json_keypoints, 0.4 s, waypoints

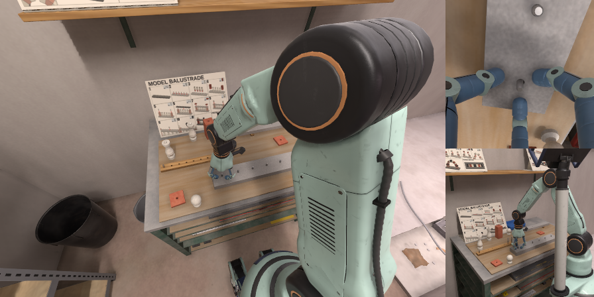R 388 110 56, 0 0 -100, -95 31 0, 34, tips 0 -27 146, 20 12 146, -21 12 146. Base. Head -14 50. Camera 47 191 646, 62 -16 -77, -24 -97 0
{"arm": {"points": [387.8, 110.2, 176.5, 413.5, 101.7, 56.5, 362.4, 118.3, 56.4], "thumb": [0.0, -26.7, 145.6], "index": [20.2, 11.9, 146.2], "middle": [-21.1, 12.3, 146.1]}, "base": [0.0, 0.0, 0.000], "head": [-0.244, 0.872]}

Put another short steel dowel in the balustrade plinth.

{"arm": {"points": [387.8, 110.2, 176.3, 413.1, 101.8, 56.3, 362.9, 118.1, 56.2], "thumb": [0.0, -24.7, 146.6], "index": [21.1, 12.6, 146.3], "middle": [-20.7, 11.7, 146.1]}, "base": [0.2, -0.1, 0.000], "head": [-0.244, 0.873]}
